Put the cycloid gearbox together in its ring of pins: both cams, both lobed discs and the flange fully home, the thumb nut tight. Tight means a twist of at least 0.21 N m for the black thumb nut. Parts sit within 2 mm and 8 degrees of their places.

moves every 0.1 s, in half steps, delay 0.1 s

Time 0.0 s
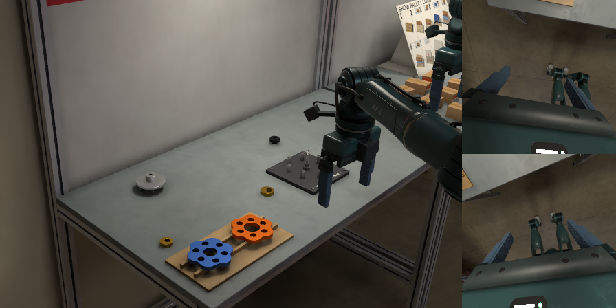C528 R622622556499600500576500565110e692579583 L555643488501600500575499566110e580588417

hold
B503500500
B509499501
B519497502
B529495504
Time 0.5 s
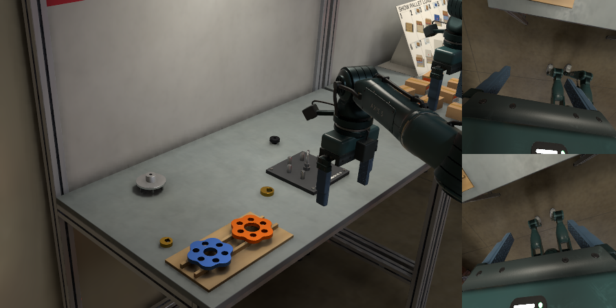C528 R620622559499600501575500566110e690579586 L553642490501600501575499566110e578588420

B538494505
B546494505
B553493506
B559492507
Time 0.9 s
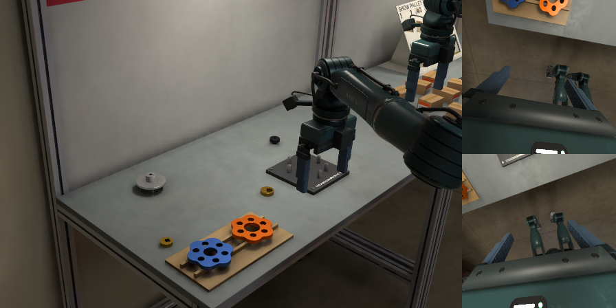C528 R609622574499600501574500567110e678579601 L543643504501600501574499567110e569588433

B564491508
B568491508
B570490508
B571490508
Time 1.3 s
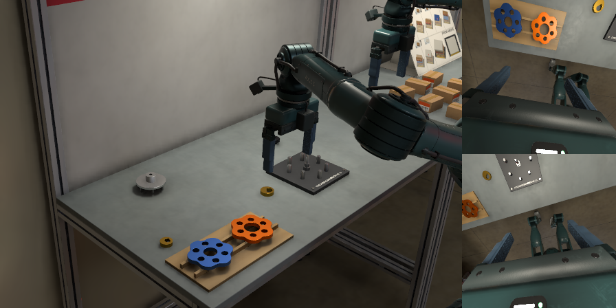C528 R589622598499600500573500569110e660579624 L525643527501600500572499569110e555588454

B570490508
B569491508
B565491508
B561491507
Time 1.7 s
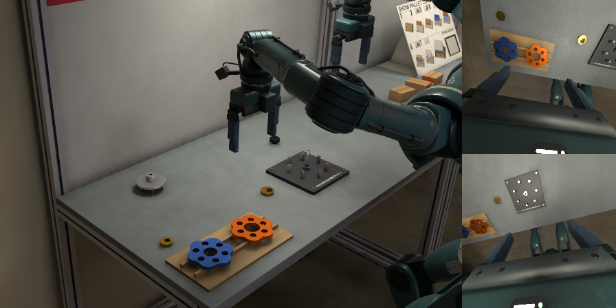C528 R572622618499600500571500570110e640579648 L510643545501600500571499570110e539588476

B555492506
B548493506
B541495505
B532496504
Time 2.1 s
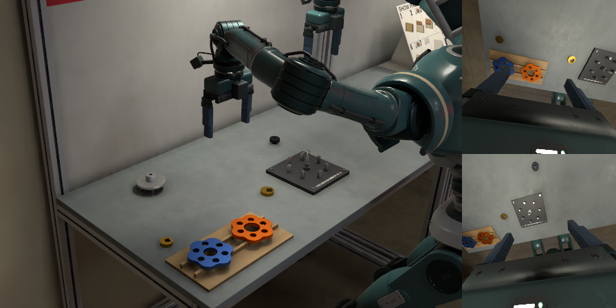C528 R558622633499600500570500571110e626579665 L497643559501600500570499572110e528588491

B523497503
B513498502
hold
hold
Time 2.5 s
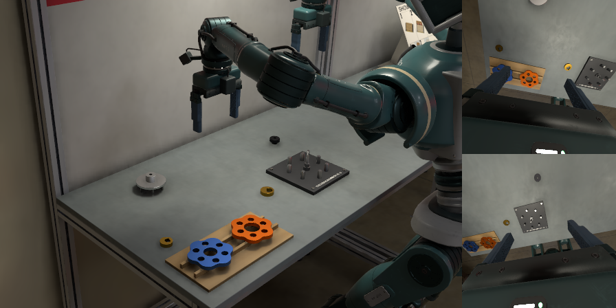C528 R554622638499600500570500572110e621579670 L493643564501600500569499572110e524588495

hold
hold
hold
R510500505
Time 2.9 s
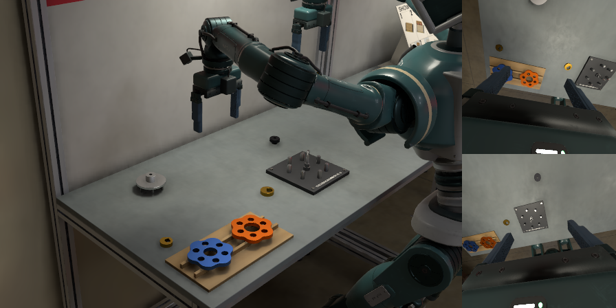C528 R554622638499600500570500572110e621579670 L493643564501600500569499572110e524588495

R523500512
R540500520
R553500526
R569498533
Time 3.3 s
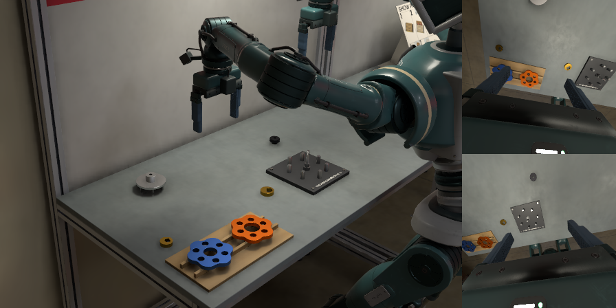C528 R561622642499600500570500572110e628579675 L493643564501600500569499572110e524588495

R580498540
R587500543e586506539
R590500544499500498500e589508535
R590500544e590514530
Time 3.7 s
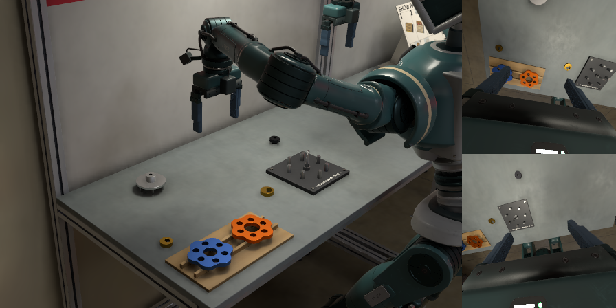C528 R579622650499600500570501572110e646581683 L493643564501600501569499572110e524588495

R590500544e590520525
R583500541e584522519
R574498537
R561498531501500497500
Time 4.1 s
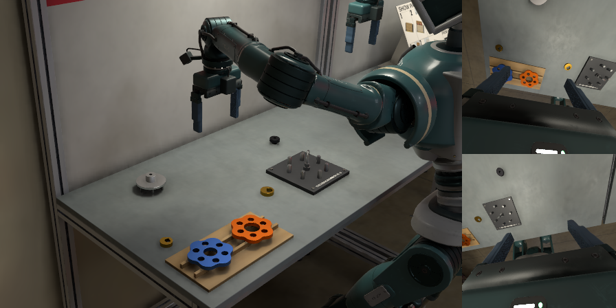C528 R597622659499600500570501572110e664586688 L493643564501600501569499572110e524588495

R548500525
R534500517
R523500512
hold
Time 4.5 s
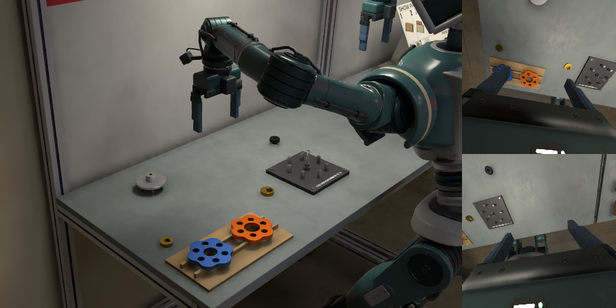C528 R605622663500600500570500572110e672589689 L493643564501600500569499572110e524588495

R504500502
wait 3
L499500498
L499502494500498500500
L498504489502494499500
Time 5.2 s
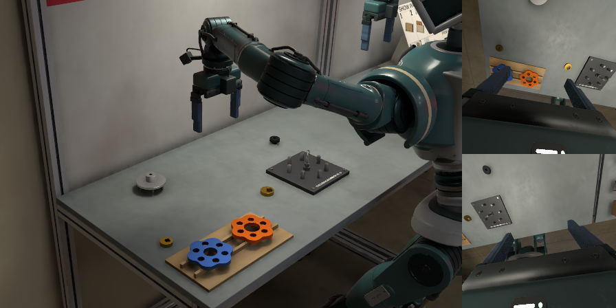C528 R605622663500600500570500572110e672589689 L493643563501600500569499572110e524589495

L499506487502492499500e506506487
L497508483502492499500e510504485
L496510481504490500500e510508482
L498514480503488498500e510514478
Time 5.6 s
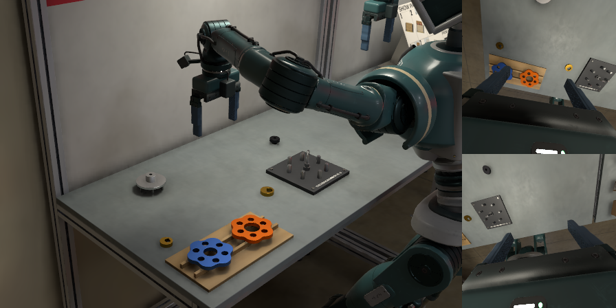C528 R605622663500600500570500572110e672589689 L492644560501600502565498576110e526591491

L499518479503488498500e510516478
L501522478505488497500e511520475
L501524478507486496500e509526476
L505526481506486494500e509528476
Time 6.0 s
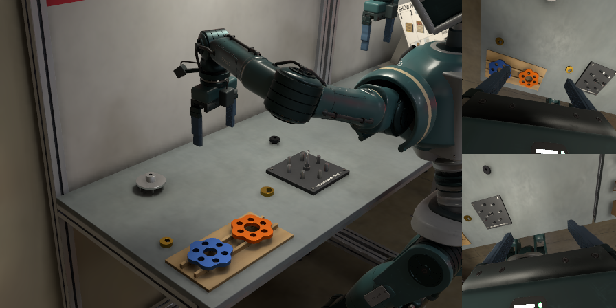C528 R605622663500600500570500572110e672589689 L492648556503600506558493581110e528595486

L508530486508486493500e508530479
L511534491508488493500
L512538497509488492500
L516540504509490492500e502542485
